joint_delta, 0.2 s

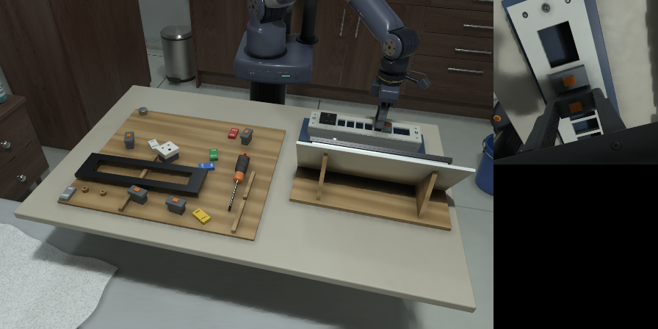R joints -41 54 63 0 62 -42, 485 374 81, 1 0 -100, 99 -11 1, 43. Torso joints 492. Base. Camera 1483 125 715, -76 -10 -64, -14 99 0

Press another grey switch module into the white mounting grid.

R499510505500486501490 B500500500
